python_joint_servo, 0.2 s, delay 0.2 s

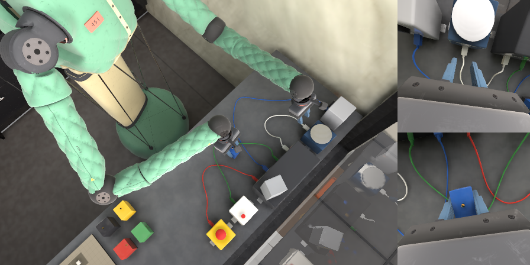R joints 31 34 -55 109 26 -90 68, 708 -132 65, 33 -7 -94, -22 -98 0, 39. L joints 34 10 -24 81 21 -88 3, 922 116 102, 31 -11 -94, -34 -94 0, 33. Torso joints 901. Base. Camera 825 -440 1336, -22 24 -95, 89 44 -9
right.servo_j([0.549, 0.586, -0.964, 1.895, 0.452, -1.579, 1.181])
right.gripper.move(0.039)
left.servo_j([0.588, 0.170, -0.426, 1.411, 0.361, -1.542, 0.056])
left.gripper.move(0.033)
torso.move(0.901)
base.move(0.000, 0.000, 0.000)

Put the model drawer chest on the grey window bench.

right.servo_j([0.543, 0.584, -0.966, 1.883, 0.445, -1.566, 1.179])
right.gripper.move(0.030)
